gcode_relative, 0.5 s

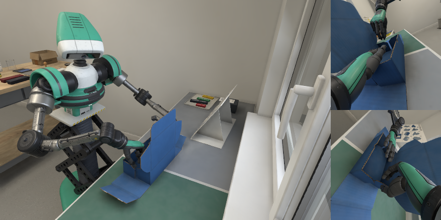R 574 -203 98, 33 -4 -94, 14 99 1, 19, tips 15 30 124, 23 63 125, 7 66 124, -10 41 60, -22 39 54. L 551 -3 12, -6 -50 -86, -31 83 -46, 29, tips 56 -103 74, 26 -141 101, 4 -154 102, -17 -145 97, -40 -123 85. Base. Camera 1005 -782 710, -42 80 -44, 88 48 3

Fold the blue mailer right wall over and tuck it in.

T1 G91 G1 X-16.2 Y-57.2 Z8.2 A4.5 B10.0 C-16.6 S20.2
T1 M100 (thumb) 0.1 -0.3 1.0
T1 M100 (index) 1.0 0.3 1.0
T1 M100 (middle) 0.0 -1.6 0.5
T1 M100 (ring) 0.1 0.7 4.7
T1 M100 (little) -0.5 1.1 3.6
T2 G91 G1 X0.0 Y0.0 Z0.0 A0.0 B0.0 C0.0 S27.8
T2 M100 (thumb) -3.0 -2.0 -0.1
T2 M100 (little) -0.3 2.2 2.6
